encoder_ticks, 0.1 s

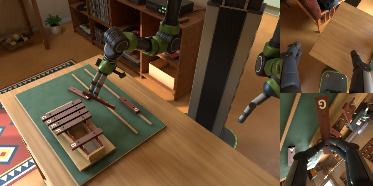R joints 12 2 117 -21 -110 -34, 537 -357 138, 66 -13 -74, 72 40 57, 9, tips 0 -12 144, 12 14 146, -12 14 146. L joints 20 -4 137 49 -103 88, 491 260 236, 59 6 -81, 10 -100 0, 126, tips 0 75 145, 12 -74 147, -12 -74 147. Torso joints 643. Base. Camera 1075 168 752, -66 -38 -65, -50 86 0
2189,2067,3381,1809,795,1659,9,0,-12,144,12,14,146,-12,14,146,2272,2008,3609,2604,878,3044,126,0,75,145,12,-74,147,-12,-74,147,643,0,0,2048

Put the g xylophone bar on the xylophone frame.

2211,2091,3366,1988,791,1942,0,0,11,131,12,-6,136,-12,-6,137,2272,2007,3609,2604,878,3044,126,0,75,145,12,-74,147,-12,-74,147,643,0,0,2048
